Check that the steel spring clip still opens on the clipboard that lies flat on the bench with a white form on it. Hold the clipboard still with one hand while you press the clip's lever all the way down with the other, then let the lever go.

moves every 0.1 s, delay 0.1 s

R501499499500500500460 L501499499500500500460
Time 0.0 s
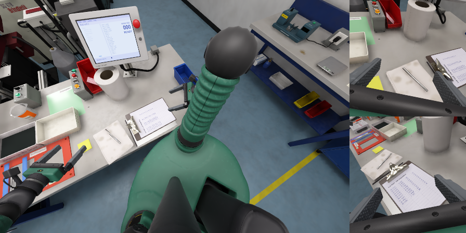C566 R492646339417556500502503600110e527543302 L377644274500557582600502498110e432551205

R492500499500499500460 L506501501500501500460
R479502500500497500460 L516505503500503500460
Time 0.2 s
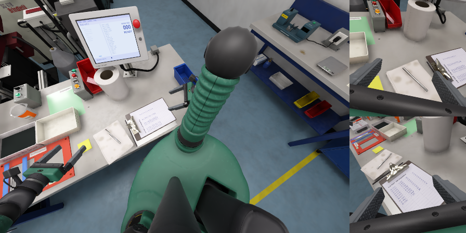C566 R492647339417556500501503600094e527543302 L378645274500557582600502498099e432551205

R465505501501495500460 L525509506500505500460
R456507502501494499460 L530513509500506500460
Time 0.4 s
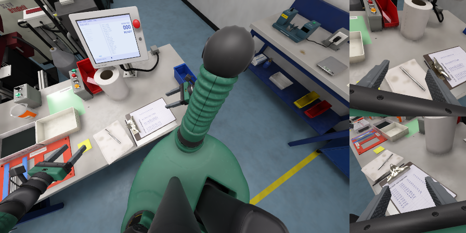C566 R486648339417556497498503600066e526543303 L382646275502557582600502496070e432551205

R452508502501494499460 L533515510499506500460
R451508501501494499460 L534515509499506500460
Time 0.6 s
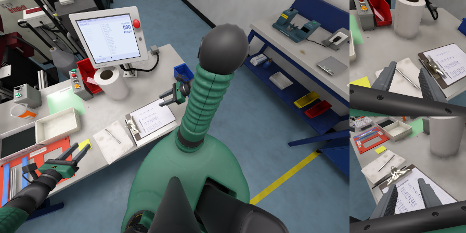C566 R473650340418557492492502600030e523544306 L390651278507557582599502490034e432551206

R451508500501494500470 L534514510500506499466
R451509499501493500500 L534516510500507499500
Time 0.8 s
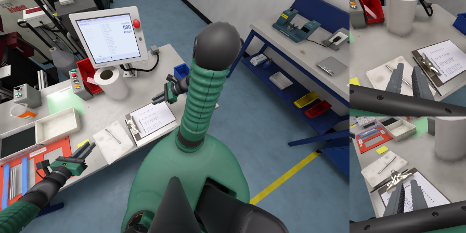C566 R465652340419557489488502599008e522544308 L396653279510558581599502487012e432551207

R451510498501493500500 L533517510499507500500
R450511498501494499500 L532517511499506500500
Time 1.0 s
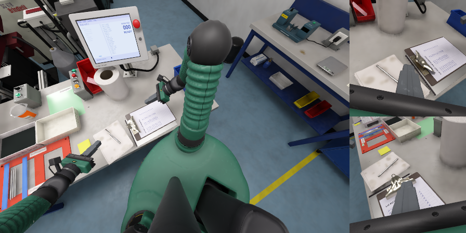C566 R454654340420557484482502598000e519546313 L403657282514558580598501482000e431552208

R451511497501494499500 L532517511499506500500
R452512494502494500500 L532518511500507500500
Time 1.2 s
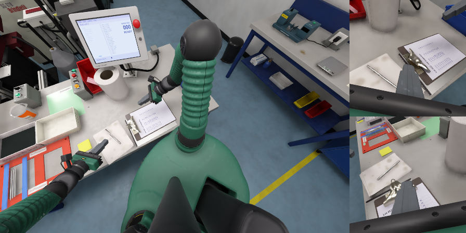C566 R443657339421558481477502597000e516548318 L410661285518558579597501478000e431552210

R453514491502494500500 L531518511500507500500
R454516489501494500500e481519524 L530519511500506499500
